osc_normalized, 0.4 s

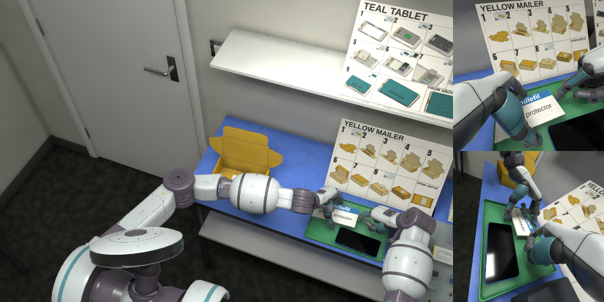R 702 -635 832, 0 0 -100, 65 76 0, 0, tips 44 96 117, 40 136 150, 7 50 80. L 740 -472 823, -3 -42 -91, -100 7 0, 67, tips 21 2 153, 22 -117 155, 8 -54 93. Base. Camera -277 -493 2487, 56 25 -79, 34 -94 -6

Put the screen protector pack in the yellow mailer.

[0.000, 0.000, 0.000, 0.000, 0.000, 0.000, 1.00, 0.000, 0.000, 0.000, 0.006, 0.008, -0.006, 0.000, 0.000, 0.000, 0.000, 0.000, 0.000, 0.000, 0.000, 0.000, 0.19, 0.005, -0.023, 0.004, -0.001, 0.037, -0.001, 0.000, 0.000, 0.000, 0.000, 0.000, 0.000]
